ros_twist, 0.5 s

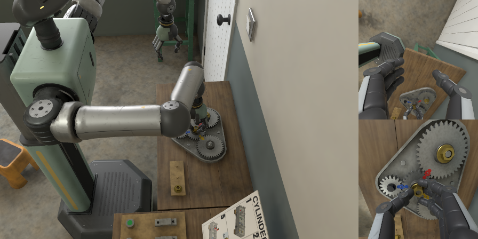R 512 4 61, 6 0 -100, 99 10 6, 19, tips 0 -17 144, 23 8 144, 0 19 147, -23 7 144. L 400 339 192, 0 0 -100, 95 31 0, 60, tips 0 40 145, 23 -38 147, 0 -38 147, -23 -38 147. Base. Camera 432 -778 1093, 1 62 -78, 100 -2 -1

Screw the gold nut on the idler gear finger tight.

right_twist: {linear: {x: 0.001, y: 0.000, z: 0.000}, angular: {x: 0.00, y: 0.00, z: 0.00}}
right_gripper: {position: 0.041}
right_thumb: {thumb_x: 0.000, thumb_y: -0.029, thumb_z: 0.000}
right_index: {index_x: 0.000, index_y: 0.032, index_z: 0.005}
right_middle: {middle_x: 0.000, middle_y: 0.013, middle_z: -0.001}
right_ring: {ring_x: 0.000, ring_y: 0.033, ring_z: 0.004}
left_twist: {linear: {x: 0.000, y: 0.000, z: 0.000}, angular: {x: 0.00, y: 0.00, z: 0.00}}
left_gripper: {position: 0.059}
left_thumb: {thumb_x: 0.000, thumb_y: 0.000, thumb_z: 0.000}
left_index: {index_x: 0.000, index_y: 0.000, index_z: 0.000}
left_middle: {middle_x: 0.000, middle_y: 0.000, middle_z: 0.000}
left_ring: {ring_x: 0.000, ring_y: 0.000, ring_z: 0.000}
cmd_vel: {linear: {x: 0.000, y: 0.000}, angular: {z: 0.000}}
